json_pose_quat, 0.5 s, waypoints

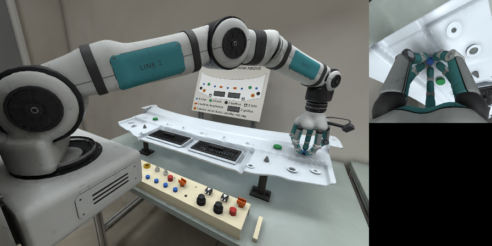R 674 -426 183, 3 -1 -100, -20 98 -1, 26, tips 0 -21 146, 20 -6 146, 13 17 147, -13 17 147, -20 -6 146. Base. Camera -66 -357 485, 80 50 -33, 53 -85 1
{"arm": {"position": [0.674, -0.426, 0.183], "rotation": [0.016, -0.099, 0.995, -0.004], "gripper": 0.026, "thumb": [0.000, -0.021, 0.146], "index": [0.020, -0.006, 0.146], "middle": [0.013, 0.017, 0.147], "ring": [-0.013, 0.017, 0.147], "little": [-0.020, -0.006, 0.146]}, "base": [0.000, 0.000, 0.000]}

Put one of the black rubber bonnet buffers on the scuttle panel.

{"arm": {"position": [0.628, -0.401, 0.212], "rotation": [0.011, -0.076, 0.997, -0.001], "gripper": 0.036, "thumb": [0.000, -0.026, 0.146], "index": [0.025, -0.008, 0.146], "middle": [0.016, 0.021, 0.147], "ring": [-0.015, 0.021, 0.147], "little": [-0.025, -0.008, 0.146]}}
